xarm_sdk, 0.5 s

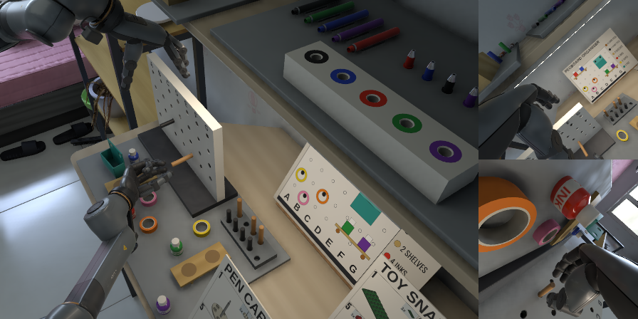R 627 26 94, 99 15 -1, -15 94 -30, 27, tips 17 25 123, 26 69 124, 6 69 124, -13 40 67. L 631 -38 432, 0 0 -100, -100 0 0, 96, tips 17 13 122, 29 -106 123, 6 -107 125, -18 -107 121. Camera 476 -727 921, 30 62 -73, 90 -44 0
right.set_servo_cartesian([627.3, 25.9, 93.6, -92.8, 72.6, -84.1])
right.set_gripper_position(243)
right.move_thumb(16.8, 24.9, 123.1)
right.move_index(25.5, 68.7, 124.2)
right.move_middle(5.6, 69.0, 124.1)
right.move_ring(-13.1, 40.0, 66.6)
left.set_servo_cartesian([630.8, -37.8, 432.2, 180.0, 0.0, -89.9])
left.set_gripper_position(850)
left.move_thumb(16.9, 12.6, 122.0)
left.move_index(29.1, -106.0, 123.5)
left.move_middle(5.6, -106.9, 124.6)
left.move_ring(-18.0, -107.0, 121.0)

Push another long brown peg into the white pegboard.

right.set_servo_cartesian([622.4, -19.7, 99.1, -155.7, 77.4, -158.6])
right.set_gripper_position(240)
right.move_thumb(16.9, 24.5, 123.2)
right.move_index(25.4, 68.7, 124.1)
right.move_ring(-13.2, 40.2, 66.3)
left.set_servo_cartesian([630.2, -37.6, 432.5, 180.0, 0.0, -90.0])
